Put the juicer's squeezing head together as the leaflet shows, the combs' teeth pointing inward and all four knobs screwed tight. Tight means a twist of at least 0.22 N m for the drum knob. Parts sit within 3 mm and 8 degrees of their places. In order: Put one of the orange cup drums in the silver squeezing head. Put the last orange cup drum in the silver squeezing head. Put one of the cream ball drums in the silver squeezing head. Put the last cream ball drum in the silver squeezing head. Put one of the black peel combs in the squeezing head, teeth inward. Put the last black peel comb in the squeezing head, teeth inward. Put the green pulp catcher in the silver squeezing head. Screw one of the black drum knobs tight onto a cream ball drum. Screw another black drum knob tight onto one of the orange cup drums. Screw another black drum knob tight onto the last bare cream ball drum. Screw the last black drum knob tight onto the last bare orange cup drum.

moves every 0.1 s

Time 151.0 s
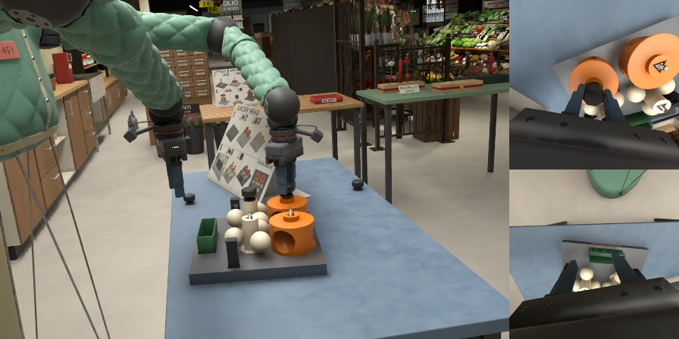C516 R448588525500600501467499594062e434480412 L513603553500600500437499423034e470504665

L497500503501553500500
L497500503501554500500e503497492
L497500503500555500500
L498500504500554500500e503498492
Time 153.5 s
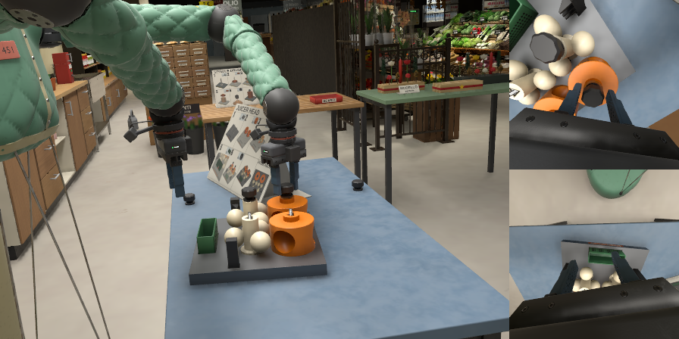C516 R448588525500600501467499594062e434480413 L512603554500600500578500562046e472495663

R496506527500487500500 L499498501500458500500
R496510540500480500500e530508540 L500498501500450500500e501508496
R496512550499475500500e535509550 L500498500500449500500
R496511553500474500500e533509555 L500498500500449500500
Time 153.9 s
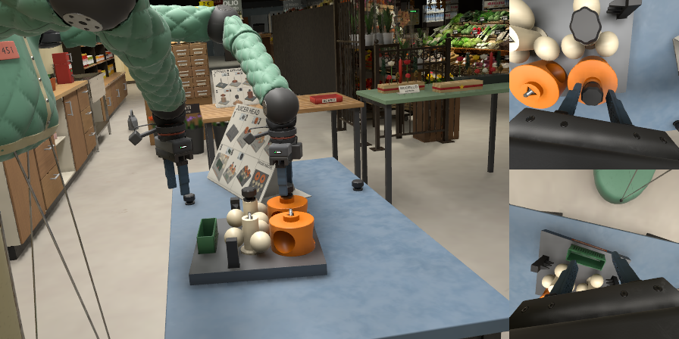C516 R447593541500600500441500581062e446482430 L512603554500600500520500598046e472496663

R496511553500474500500 L499499501500449500500
R495511553500474500500 L498498500500448500500e500508498
R494511552501474500500 L498498500500449500500
R494511550501474500500e519511554 L498498499501449500500
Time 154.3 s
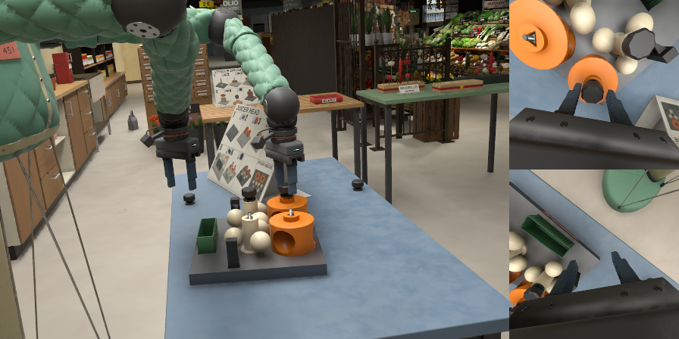C516 R445598562499600499417500556062e458486455 L512603554500600500453500588046e472498664

R494512550500474500500e517510554 L498498498501449500500
R494511551500474500500e513512554 L499497498500450499500e501508495
R494511553501474500500e510513554 L499498499500448500500
R495510551501475499500 L499497499500449500500
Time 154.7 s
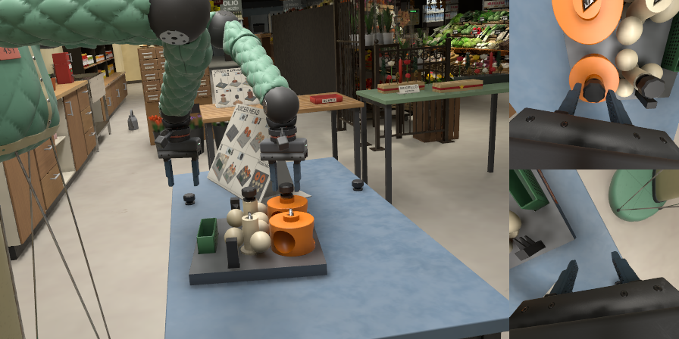C516 R442604588499600499401499513062e463489481 L513602554500600500402500519046e471499664

R494512550501474499500 L498500498500450500500
R494512550501474500500 L498500499500450500500
R495510551501474500500 L499497499500448500500e501510497
R495512550500474500500e498515552 L498499499500449500500
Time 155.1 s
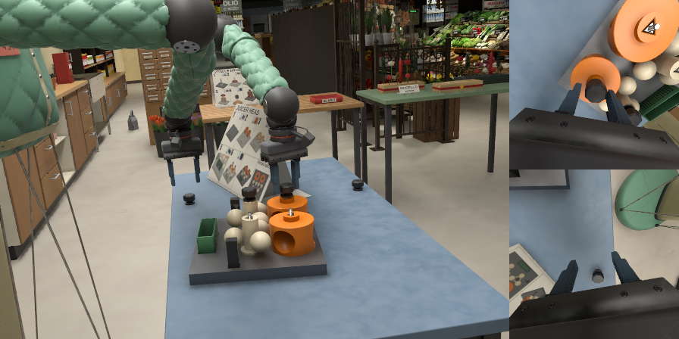C516 R440610611499600499404499473062e464495504 L513603554499600500417499444046e471502665

R496512548500475500500e496513549 L499498498500449500500
R496509543501478500500e494520539 L499496499500448500500
R496508531501483499500e494533519 L498499499501450500500
R497505520501488499500e495529510 L498500499501450500500
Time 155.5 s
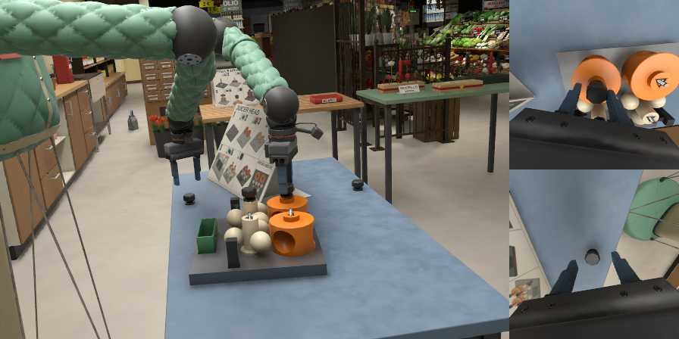C516 R438615630500600499418499443062e462503521 L513602555499600500480500402046e470504665

R498503513501493500500 L499499498500448500500
R498500507500496500500 L500498499500448500500
R497500503 L499499500500453500500e499510499
L499499500500471499500
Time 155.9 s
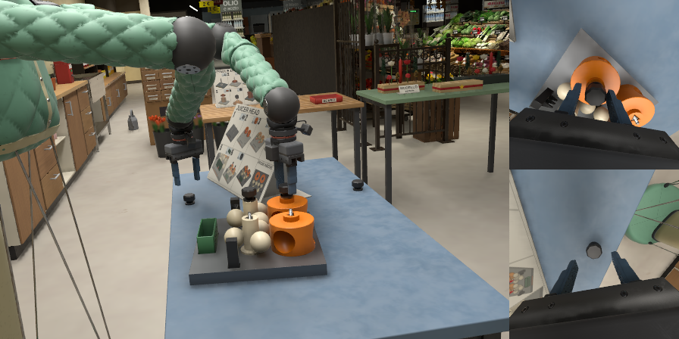C516 R438616634499600499423499437062e461506524 L512603555499600500554500416046e469508666

L499498499500490499500
hold
hold
hold
hold
